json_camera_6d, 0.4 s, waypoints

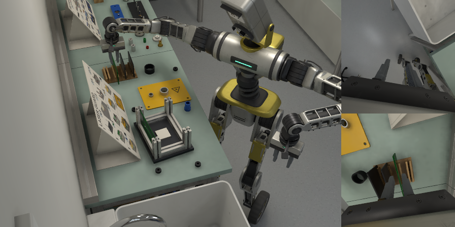R -279 -266 2150, 0 70 72, -96 20 -20, 20. L 423 181 1642, 0 70 72, -84 -39 38, 44. Base. Camera 1475, 0 -70 -72
{"right": {"position": [-0.279, -0.266, 2.150], "rotation": [0.287, 0.689, -0.666, -0.958, 0.205, -0.201], "gripper": 0.020}, "left": {"position": [0.423, 0.181, 1.642], "rotation": [-0.545, 0.603, -0.582, -0.838, -0.390, 0.381], "gripper": 0.044}, "base": [0.000, 0.000, 0.000]}

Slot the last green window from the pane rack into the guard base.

{"right": {"position": [-0.279, -0.232, 2.185], "rotation": [0.286, 0.685, -0.670, -0.958, 0.210, -0.195], "gripper": 0.020}, "left": {"position": [0.423, 0.181, 1.642], "rotation": [-0.545, 0.603, -0.582, -0.838, -0.390, 0.381], "gripper": 0.044}, "base": [0.000, 0.000, 0.000]}
